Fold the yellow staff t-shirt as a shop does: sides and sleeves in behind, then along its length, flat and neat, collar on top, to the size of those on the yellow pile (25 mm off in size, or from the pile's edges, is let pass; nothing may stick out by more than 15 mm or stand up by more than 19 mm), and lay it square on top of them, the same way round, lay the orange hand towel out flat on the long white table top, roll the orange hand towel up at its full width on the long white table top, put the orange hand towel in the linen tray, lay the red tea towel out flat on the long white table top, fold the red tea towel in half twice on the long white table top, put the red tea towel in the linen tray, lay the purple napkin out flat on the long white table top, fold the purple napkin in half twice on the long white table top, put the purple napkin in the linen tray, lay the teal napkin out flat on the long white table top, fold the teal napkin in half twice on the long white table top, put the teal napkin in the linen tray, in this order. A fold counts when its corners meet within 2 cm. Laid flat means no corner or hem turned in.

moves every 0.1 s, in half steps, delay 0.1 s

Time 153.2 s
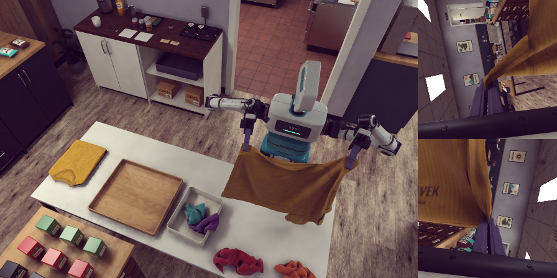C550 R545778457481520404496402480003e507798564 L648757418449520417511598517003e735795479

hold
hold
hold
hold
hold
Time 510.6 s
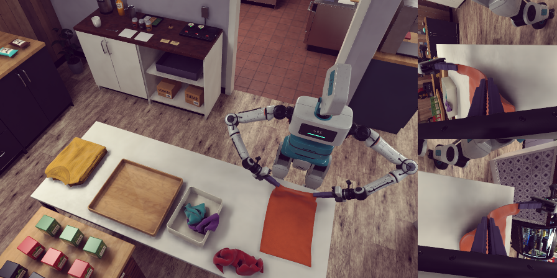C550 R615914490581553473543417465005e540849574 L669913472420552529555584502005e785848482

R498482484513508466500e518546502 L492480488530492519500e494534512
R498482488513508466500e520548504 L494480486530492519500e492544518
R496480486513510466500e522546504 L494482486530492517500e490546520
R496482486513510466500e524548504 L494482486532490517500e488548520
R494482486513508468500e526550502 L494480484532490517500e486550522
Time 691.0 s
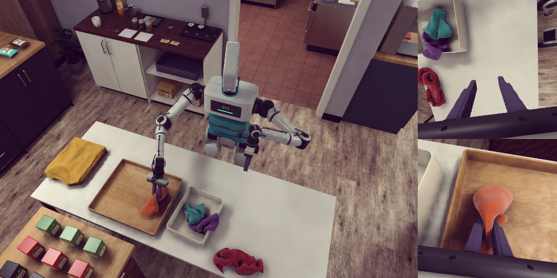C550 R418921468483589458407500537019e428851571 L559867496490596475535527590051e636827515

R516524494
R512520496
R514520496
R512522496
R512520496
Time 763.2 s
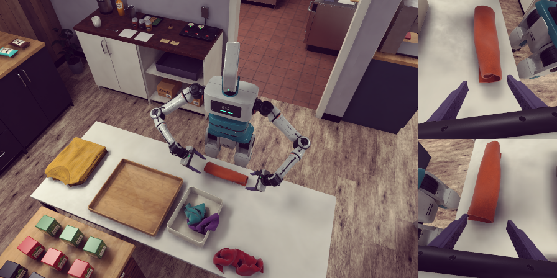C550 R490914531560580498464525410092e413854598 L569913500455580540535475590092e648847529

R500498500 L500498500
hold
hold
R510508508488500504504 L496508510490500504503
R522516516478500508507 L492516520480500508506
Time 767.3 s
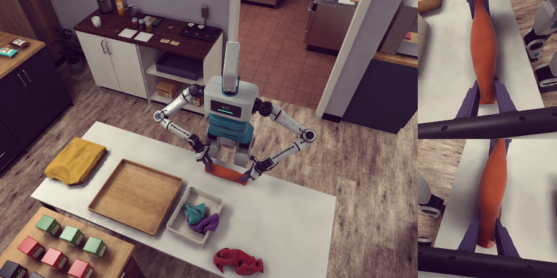C550 R508928533547583469463486408032e418865600 L557927513444583509536515592030e656845538

R498502498500500500490
L500502500500500500500
R498502500500500502500
hold
R498502500500500500507 L502502498500500498508
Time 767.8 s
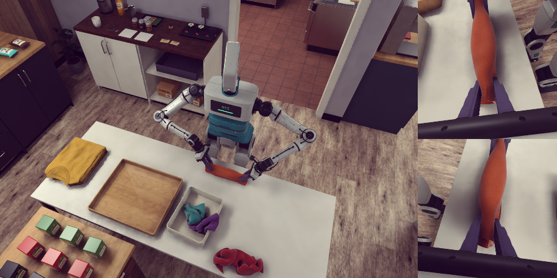C550 R508928533547583469464486408027e418865600 L557927513444583509536515592026e656845538

R498502500500500500490 L502502498500500498490
R498504500 L500502500
L500502500500500500500
L500504500500500500490
R498502500502500502490 L502504498500500500490
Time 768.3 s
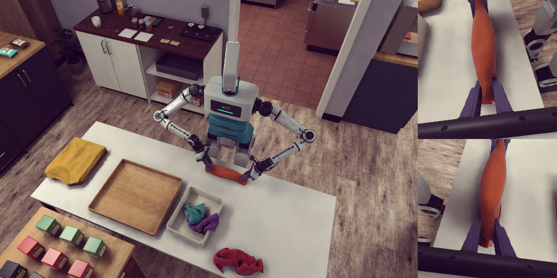C550 R508928532547582468464485408025e418865600 L556927513444583509536515592021e656845538

R498504500502500502490 L502504500500500498490
R498504500500502502490 L502502500500500498490
L502502500500500498490
hold
R498504500502500500500
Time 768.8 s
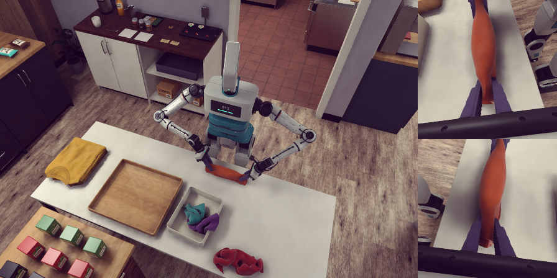C550 R508928532547583468463485408024e418865600 L557927513444583509536515592020e656845538

hold
hold
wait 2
R488486496504500500500 L494486494504500498500
R476470490508500498500 L486470490508500496500
R472462486508500498500 L482462488508502496490
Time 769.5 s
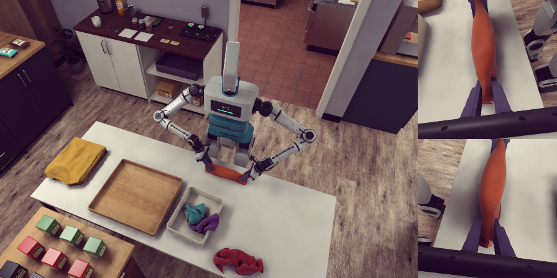C550 R506925532548583470464488408023e416863599 L556924512445583510536513592018e655846536

R470460489508500498500 L478460488508502496500
R456458491508500498500 L462458491506500496500
R442458493e474456516 L446458493506500498500
R434458493504500500500 L440458493504500498500
R432456493504500498500 L440456493504500498500
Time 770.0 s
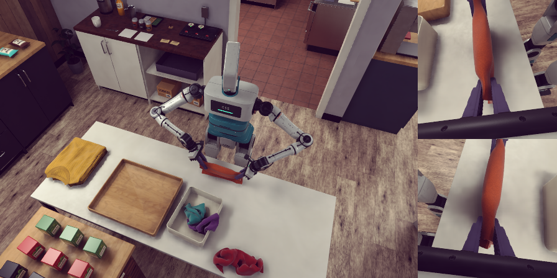C550 R495915529549583475463494407022e411853602 L545913510447583516537506593016e646850528

R432456493506500498500 L438456493504500498500
R430458493 L438458493504500498500
R432458493504500500500 L438456493504500498500
R438460495504500500500 L444458493504500498500
R460474495 L466474497e466494475
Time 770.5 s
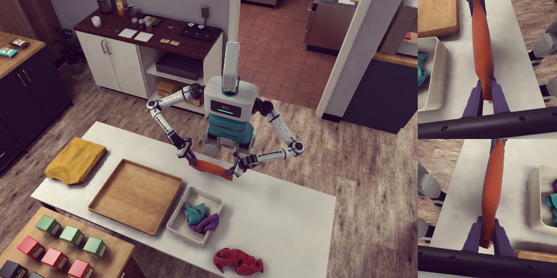C550 R477903528551583479463499407022e407846608 L528902508449584519537502593016e630854517

R484490498 L490492498
R496498500 L502498498502500500500
L504500500
hold
hold
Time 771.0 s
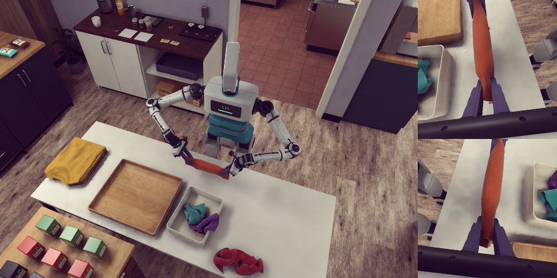C550 R474900527551583479463499407022e407845608 L524899508449584520537501593016e629853516

hold
hold
hold
hold
hold
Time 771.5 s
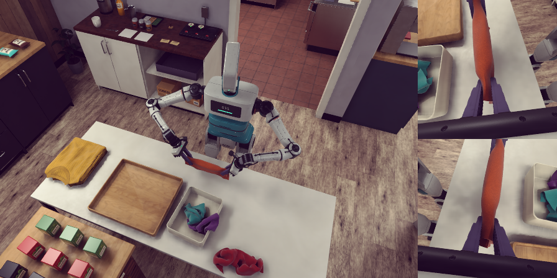C550 R474901527551583479463499407022e407845608 L524899508449584520537501593016e629853516

hold
hold
hold
hold
hold
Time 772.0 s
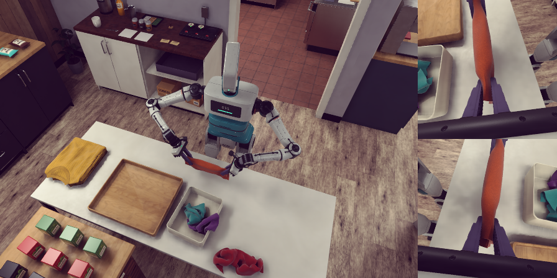C550 R474901527551583479463499407022e407845608 L524899508449584520537501593016e629853516

hold
hold
hold
B500500498
B500500494
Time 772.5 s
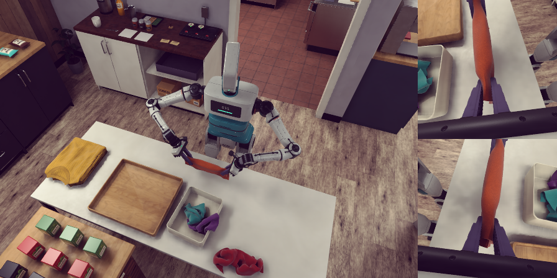C550 R474901527551583479463499407022e407845609 L524899508449584520537501593016e629853516

B499500487
B499500480
L502500500 B498500473
B498500467
R496500502 B498500460
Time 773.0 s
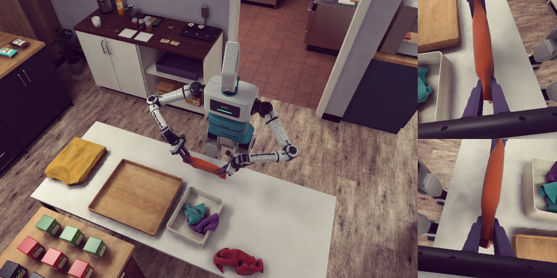C550 R468901533550583476457499410022e407845621 L517899510450584523544501590016e620853509

B498500454
R496500500502502500500 L502502500 B497500449
B496500444
B496500438
R496500502 L502500500 B496501434
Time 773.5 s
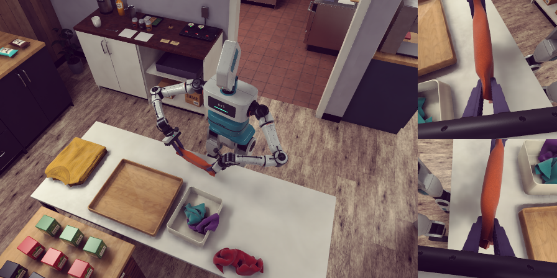C550 R455900550544583467440500420022e412845649 L498899518456584533560501580016e598853497

B496501430
B496500427
B496500424
B496500421
R498500502500500502490 B495500419
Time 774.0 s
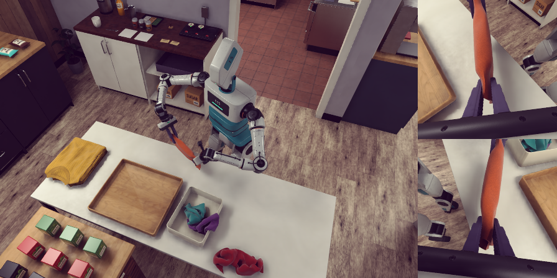C550 R442901579533583456420500440022e429845686 L475899536467584544580500560016e564853488

B495500418
B495501417
B496501417
B496501417
B495500418
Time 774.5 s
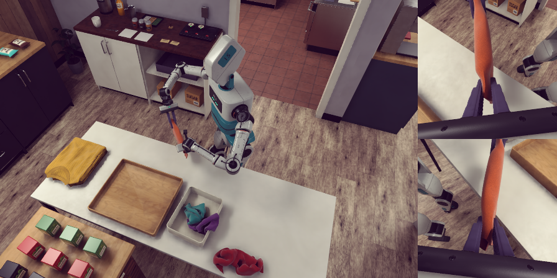C550 R437900614518583448405500468021e459845720 L455899563482584552595500532016e525853489

B495500420
B496500423
B496500425
R498502500502502500490 L500502496 B496500428
B496500432
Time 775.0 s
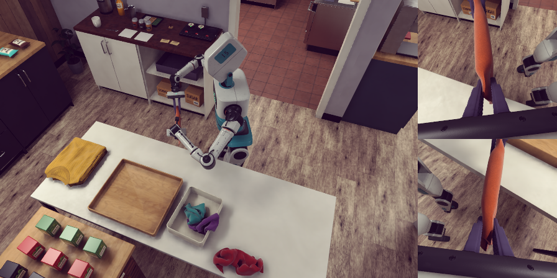C550 R444901647501583445400500497020e495845742 L445899593498584555600500503016e491853501

B496501436
B496501440
B497500445
B498500451
R498500502500500500500 B498500457
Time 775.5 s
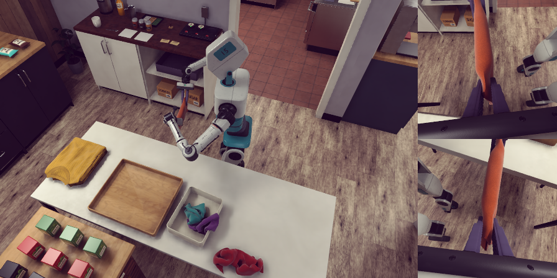C550 R455901670489583446402500521019e526845750 L444899617511584554598500480016e468853517

B498500464
L500500494 B498500470
B498500476
R498500500 B499500482
B500500490
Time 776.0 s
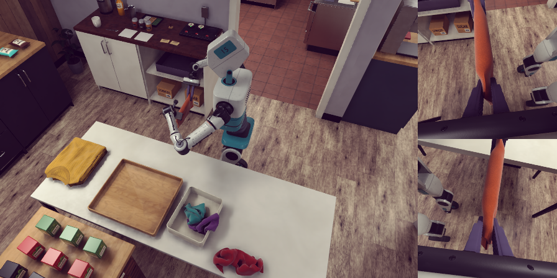C550 R463901681483583447405500532019e541845752 L446899629517584552595501468016e459853526

hold
B506500500
B517500500
B530500500
B540500500
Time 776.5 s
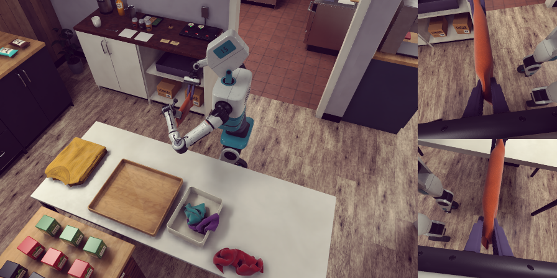C550 R459900683482583448405500533019e535845754 L442899632517584552594501467016e452853528

B549500500
B556500500
B561500500
B563500500
B564500500
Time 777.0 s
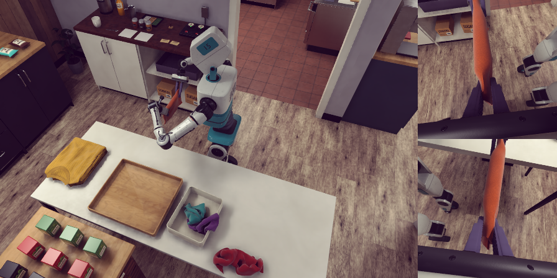C550 R431901692482583448405500533019e506845764 L413899641518584552594501467016e422853538

B563500500
B560500500
B555500500
B548500500
B538500500
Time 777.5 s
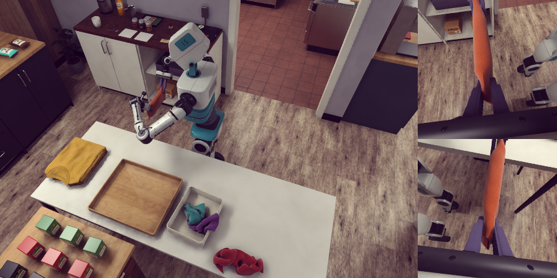C550 R399901703482583448405500532019e475845774 L382899652518584552594500467016e392853549

B528500500
B517500500
hold
B500500504
B500500511
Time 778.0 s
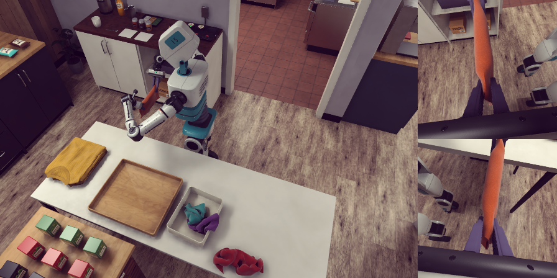C550 R389901707482583448405500532019e467845777 L372899655518584552594500467016e385853551

B501500518
B502500524
R498500500 L500502496 B503500531
L500500494 B503500538
B503500544
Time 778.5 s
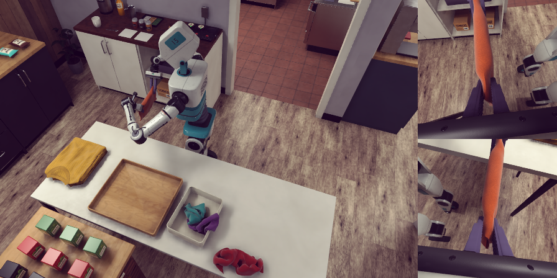C550 R383901698487583446403500524019e452845775 L371899646513584553597501476016e394853542

B503500550
B503500555
R500500500502498502500 B503500560
L500502496500498500500 B504500565
B504500569
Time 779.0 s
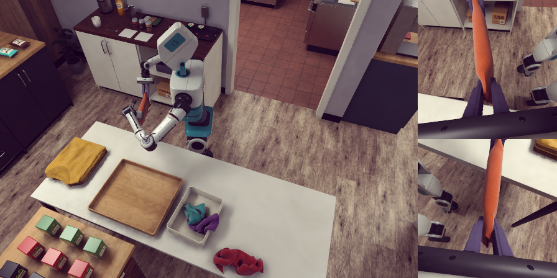C550 R372901678498583445400500504019e422845767 L371899624502584555600501496016e416853526

B504500573
B504501576
B505501579
B505500580
B505500582
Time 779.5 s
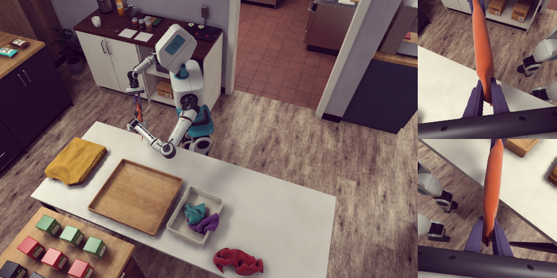C550 R364901646514584447403500475019e386845746 L378899594486583553597501525016e450853514

L502500498 B504500583
B504501583
B505501582
B505500581
B505500580
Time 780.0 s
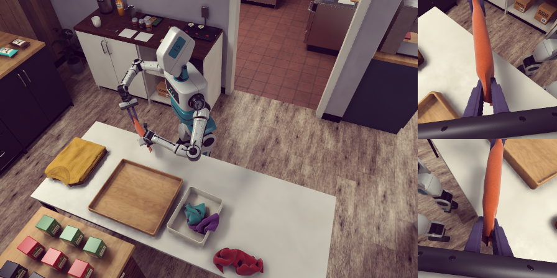C550 R366901611530584454416500446019e356845712 L396899566470583546584501554015e490853512

B504500578
B504500576
B504500572
B504501568
B504501564
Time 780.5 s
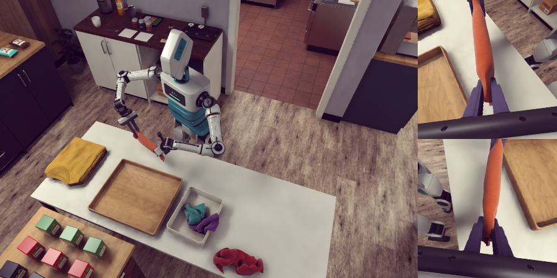C550 R377901581542584464435500424019e339845676 L419899546458583535565501576015e524853521

B504500559
B503500554
L500500500 B502500548
L500500500 B502500542
R498500502 B502500536
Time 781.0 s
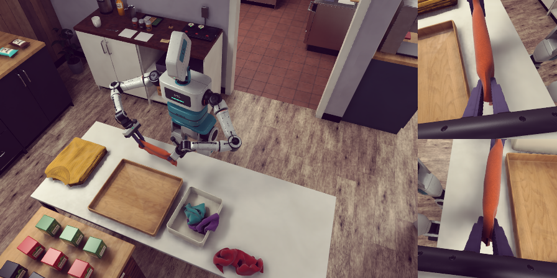C550 R391901562548584474452500412019e333845648 L439899537451583526548501588015e545853533

B502500530
B502500523
B501500516
R496500500500500500500 L500500500 B500500509
hold
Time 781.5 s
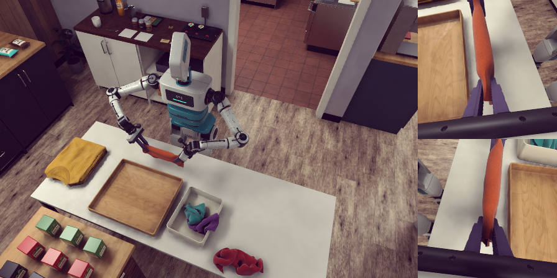C550 R398901554550584478461500408019e333845637 L448899534449583521539501592015e553853539

hold
hold
hold
R500500500500500500500 L500500500500500500500
hold
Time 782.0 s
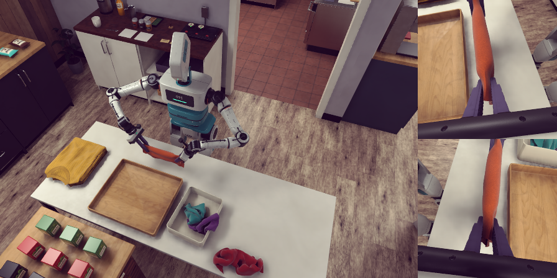C550 R398901554551583478460500408019e333845637 L448899534449583521539501592015e553853539

hold
hold
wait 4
R486494474498498502500 L488494476498498500500
R471490448496496502500 L473490450494498502500
R463490439494496502500 L467490439494498502500
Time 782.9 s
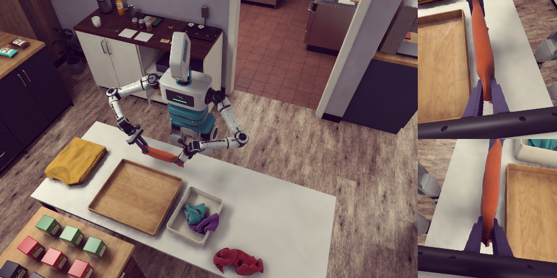C550 R395900549550583477461499408019e333846633 L445899529449584520539502592015e549853538

R463490439492496504500 L467490439494496502500
R463488439492496504500 L469488441492496502500
R463488439494498504500 L469486439492496502500
R465492437492498506500 L469490435492496502500
R465496435490500506500 L469494433490498504500
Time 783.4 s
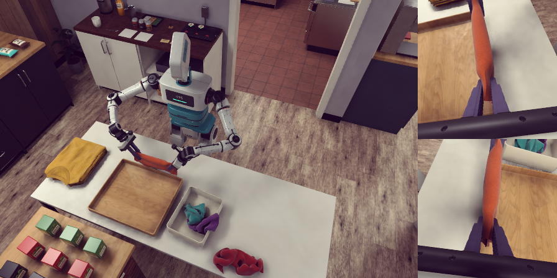C550 R385897531549583474463492407019e337846622 L436896512447583515538508592015e538852533

R467498435490500504500e515492462 L469496433490498504500
R467496435490500504500 L469498431488498504500
R467496435490500506500 L471498430488498504500
R467500433490502506500 L471496432490498504500
R467498433488502506500 L471494432490498502500
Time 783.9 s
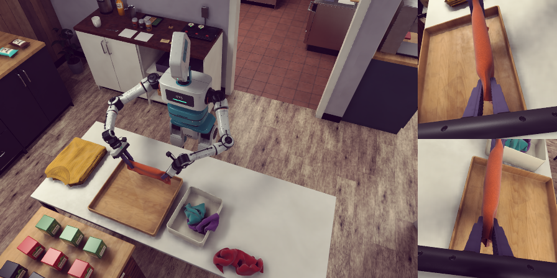C550 R377896513547582468464484408019e343845610 L427895494444582508537516591015e525851530

R469498441490500506500 L471496436488498502500
R479498462492500504500 L481498458
hold
hold
hold
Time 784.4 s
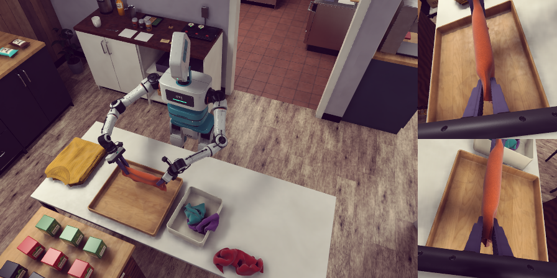C550 R373896505545582464464479409019e347845604 L423895486443582504536521591015e518849529

hold
hold
R498500500
hold
R498502500 L502500498
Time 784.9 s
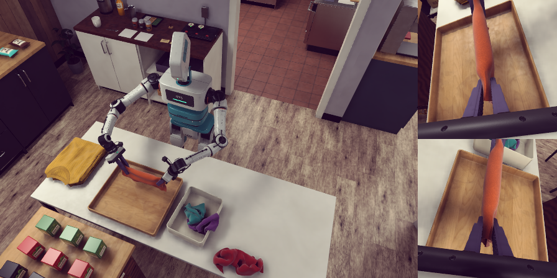C550 R373896505545582464464479409019e347845604 L423895486443582504536521591015e518849529

R498512500e498510502 L502512498e506508498
R498528500e496526502 L502528498e506524498
R498542500e498540502 L502542498e504540500
R498548500e500544502 L500548500e502544502
R498546500e500540502 L500546500e502542502
